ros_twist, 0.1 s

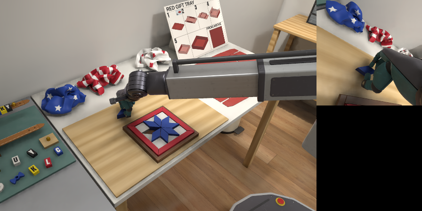R 624 521 824, 0 0 -100, 100 -4 0, 6, tips 17 28 104, 18 65 105, 6 35 85, -8 31 76, -18 32 68. Base. Camera -87 800 1492, 66 -40 -64, -49 -87 4

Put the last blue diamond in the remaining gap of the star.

twist: {linear: {x: 0.000, y: 0.000, z: 0.000}, angular: {x: 0.00, y: 0.00, z: 0.00}}
gripper: {position: 0.000}
thumb: {thumb_x: 0.000, thumb_y: 0.000, thumb_z: 0.000}
index: {index_x: 0.000, index_y: 0.000, index_z: 0.000}
middle: {middle_x: 0.001, middle_y: -0.008, middle_z: -0.021}
ring: {ring_x: 0.001, ring_y: -0.005, ring_z: -0.023}
little: {little_x: -0.007, little_y: -0.003, little_z: -0.016}
cmd_vel: {linear: {x: 0.000, y: 0.000}, angular: {z: 0.00}}
